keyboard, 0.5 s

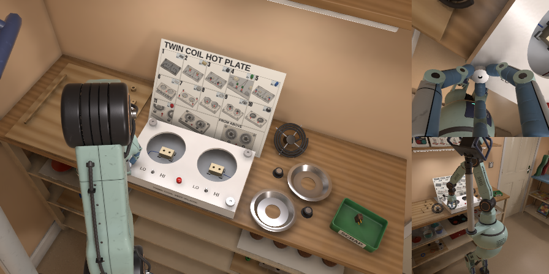R -198 956 597, 0 100 1, 97 0 -26, 21, tips 0 -19 146, 16 9 146, -16 9 146. Base. Camera 1030, 4 80 60, 100 -5 0

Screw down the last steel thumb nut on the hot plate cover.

> e45 x15
